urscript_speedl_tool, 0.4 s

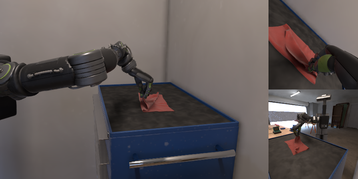R 43 261 944, 1 100 0, 99 -1 12, 0, tips 16 42 114, 25 53 110, 7 54 115, -11 51 111, -28 53 98. Camera 428, 0 25 97, 100 0 0

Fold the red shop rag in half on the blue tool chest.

speedl(in_tool([-0.008, 0.023, -0.012, -0.03, 0.00, 0.24]), a=5)
rq_move(254)
set_thumb([0.000, 0.000, 0.000])
set_index([0.000, 0.000, 0.000])
set_middle([0.000, 0.000, 0.000])
set_ring([0.000, 0.000, 0.000])
set_little([0.000, 0.000, 0.000])
